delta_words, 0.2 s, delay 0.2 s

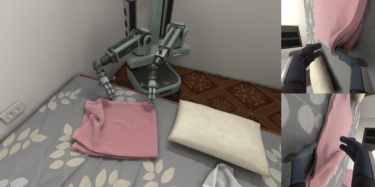R -190 717 644, 44 56 -71, 29 -83 -47, 59, tips 0 -39 145, 12 38 147, -12 38 146. L 79 709 593, -7 44 -90, 3 90 44, 33, tips 0 26 145, 12 -24 146, -12 -25 146. Camera 775, 1 73 69, 100 -1 0

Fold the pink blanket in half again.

R open 1t500500500i500500500m500500500 L left 3 down 10 near 14 tipaway 10 tipright 1 open 10t500505500i500495500m500495500
